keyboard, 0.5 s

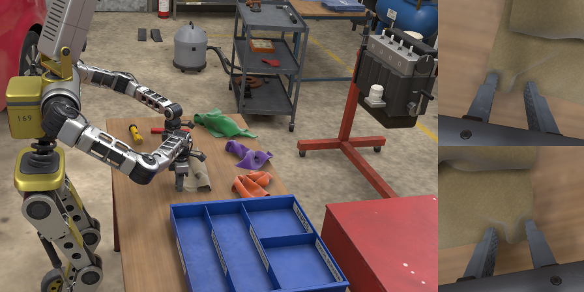R -73 1116 1658, 0 100 -1, 23 -1 -97, 34. L -120 1115 1881, 0 100 0, 23 0 -97, 34. Base. Camera 1130, 4 49 87, 100 -7 0

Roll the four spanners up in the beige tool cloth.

R> f3 q1 x10 L> f4 s1 x10
